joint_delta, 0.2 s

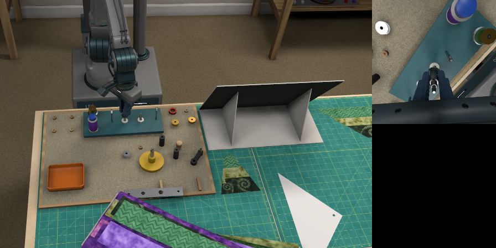R joints 4 -3 13 131 1 52 59, 371 57 82, 0 0 -100, -76 -65 0, 15. Torso joints 460. Base. Camera 1443 -17 1223, -65 18 -74, 16 98 9

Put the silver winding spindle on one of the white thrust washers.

R501503499504499494499493 B500500500
